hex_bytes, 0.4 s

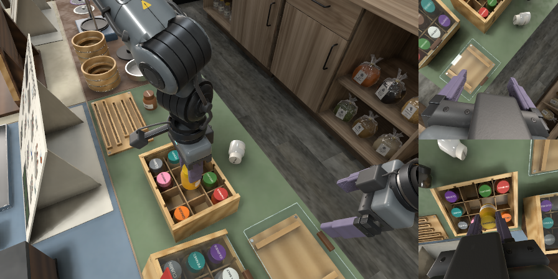R -33 478 315, 0 100 0, 48 0 -88, 33. L 246 447 215, -36 91 23, 54 0 84, 94. Base. Camera 1415, 1 77 64, 100 -1 0

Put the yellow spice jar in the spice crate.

80B7FB870800800800FFF800800800800800800000800800800
